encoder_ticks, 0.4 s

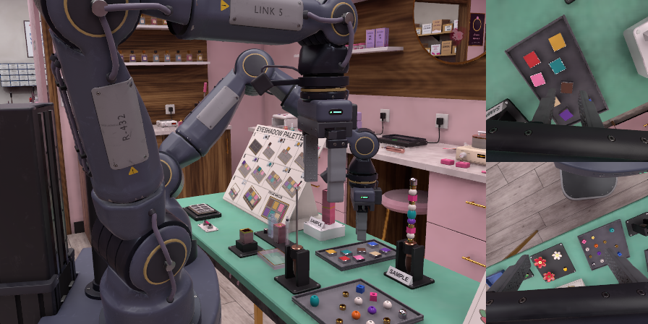R joints -36 -5 -14 105 -20 87 24, 323 -206 293, 0 0 -100, 0 100 0, 110. L joints -2 44 1 83 -26 57 2, 545 197 58, 0 1 -100, 28 96 0, 33. Torso joints 530. Base. Camera 134 -828 451, 12 97 -19, 99 -12 -2
1638,1992,1884,3248,1822,3041,2322,110,2024,2549,2065,2992,1755,2696,2070,33,530,0,0,2048

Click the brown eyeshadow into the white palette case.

1638,1992,1883,3248,1822,3041,2322,110,2037,2580,2062,2994,1755,2661,2068,33,530,0,0,2048
